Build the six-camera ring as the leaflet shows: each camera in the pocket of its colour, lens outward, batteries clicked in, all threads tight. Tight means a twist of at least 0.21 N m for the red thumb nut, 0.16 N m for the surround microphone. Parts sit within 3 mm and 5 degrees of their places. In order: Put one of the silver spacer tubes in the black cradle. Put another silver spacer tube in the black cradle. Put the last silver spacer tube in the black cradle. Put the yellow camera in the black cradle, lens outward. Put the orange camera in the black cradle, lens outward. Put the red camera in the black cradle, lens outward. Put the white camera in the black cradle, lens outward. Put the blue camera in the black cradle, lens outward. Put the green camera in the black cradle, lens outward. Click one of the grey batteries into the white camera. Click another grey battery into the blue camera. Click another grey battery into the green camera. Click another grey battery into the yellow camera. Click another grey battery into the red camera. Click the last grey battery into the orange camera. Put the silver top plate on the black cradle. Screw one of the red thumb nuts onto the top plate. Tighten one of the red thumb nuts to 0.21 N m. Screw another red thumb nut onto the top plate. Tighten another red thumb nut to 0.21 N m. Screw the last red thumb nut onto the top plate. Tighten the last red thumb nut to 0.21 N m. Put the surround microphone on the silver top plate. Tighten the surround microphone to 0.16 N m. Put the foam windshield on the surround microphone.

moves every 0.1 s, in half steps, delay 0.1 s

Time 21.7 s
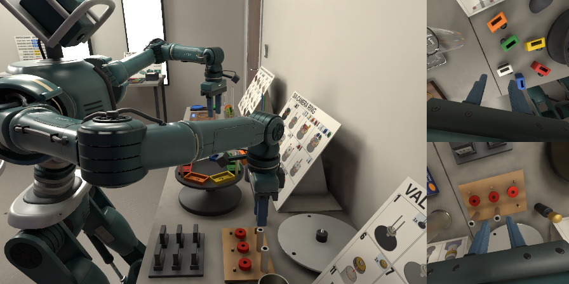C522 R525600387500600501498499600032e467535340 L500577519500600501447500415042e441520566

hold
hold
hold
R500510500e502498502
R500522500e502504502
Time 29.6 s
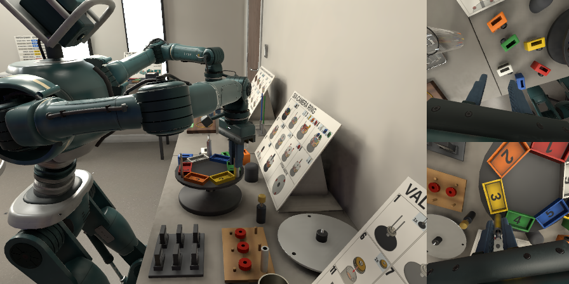C522 R515589436500600500449500586016e480528370 L500577519500600501447500415042e441520566

hold
hold
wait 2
R500486502
R498466500
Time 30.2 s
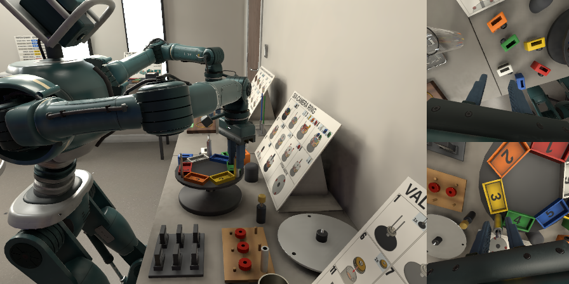C522 R515589436500600500449500586028e480528370 L500577519500600501447500415042e441520565

R500436494500504500500
R502416482500508500504
R507420458500512500500
R509446430500518500500
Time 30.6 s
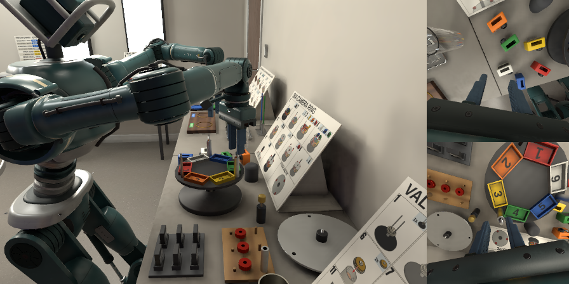C522 R515575434500600500452500588032e479523368 L500577519500600501447500415042e441520565

R516486404500524500500
R520520390500526500500
R520544382500526500500
R520558378500528502500e465528423
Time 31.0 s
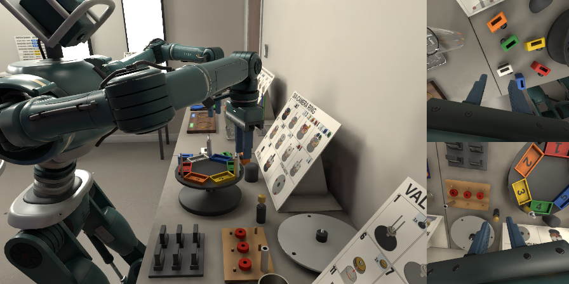C522 R518574413501600500467500594032e474522355 L500577519500600501447500415042e441520565

R520568378500528500500e463526431
R520572380500528500500
R518572388500526500500
R516566394500524500500
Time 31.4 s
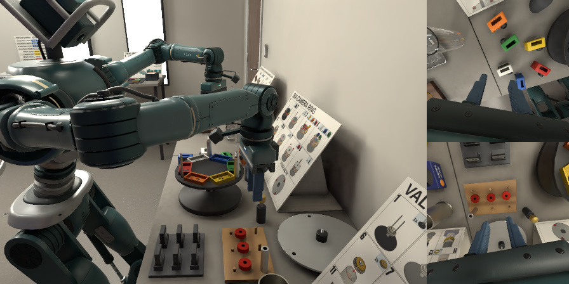C522 R522588388500600501487499599032e467528340 L500577519500600501447500415042e441521566

R511560416498518500500
R509552438498510500500
R507538466
R504526486
